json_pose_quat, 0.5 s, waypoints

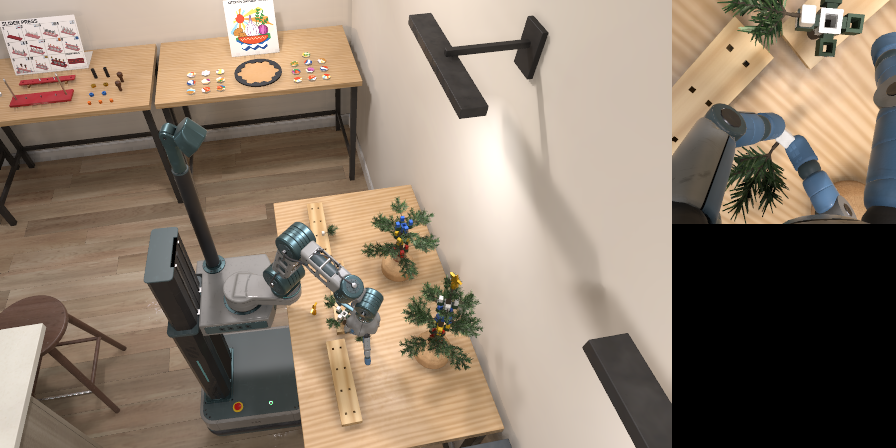R 466 -229 147, -5 16 -99, 100 9 -3, 8, tips 0 -12 157, 98 0 156, 0 15 157, -109 0 151. Base. Camera 303 -984 1665, 7 63 -77, 99 -12 -1
{"arm": {"position": [0.466, -0.229, 0.147], "rotation": [0.072, -0.672, -0.735, -0.043], "gripper": 0.008, "thumb": [0.000, -0.012, 0.157], "index": [0.098, 0.000, 0.156], "middle": [0.000, 0.015, 0.157], "ring": [-0.109, 0.000, 0.151]}, "base": [0.000, 0.000, 0.000]}

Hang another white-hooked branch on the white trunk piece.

{"arm": {"position": [0.452, -0.158, 0.153], "rotation": [0.141, -0.415, -0.897, -0.054], "gripper": 0.000, "thumb": [0.000, -0.001, 0.150], "middle": [0.000, -0.004, 0.146], "ring": [-0.109, 0.000, 0.150]}}
